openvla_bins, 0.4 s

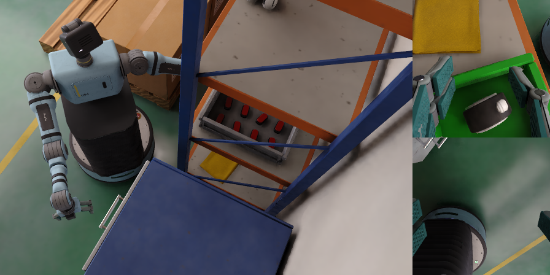R -554 323 1598, -8 40 91, -94 27 -21, 120. L 105 -63 1878, -42 78 47, -78 -58 26, 63. Camera 2367, 8 -41 -91

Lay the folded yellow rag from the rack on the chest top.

128 128 128 128 128 128 255 114 160 129 155 196 169 66
